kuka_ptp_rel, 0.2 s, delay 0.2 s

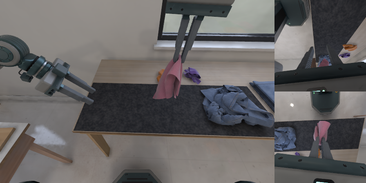R joints 131 35 -96 115 -53 92 -88, 445 -130 442, 0 0 -100, 22 97 0, 10. L joints 89 71 -79 135 110 -63 -20, 430 194 272, 5 -59 -80, 99 12 -3, 50. Torso joints 717. Base. Head 0 49. Camera 133 1 639, 66 0 -75, 0 -100 0

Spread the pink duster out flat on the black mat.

R: PTP_REL {A1 -0.23, A2 -1.23, A3 0.09, A4 -0.84, A5 -0.07, A6 -0.26, A7 0.32}
R: GRIP(5.1)
L: PTP_REL {A1 -4.53, A2 -0.09, A3 0.66, A4 -0.82, A5 3.41, A6 5.99, A7 -6.54}
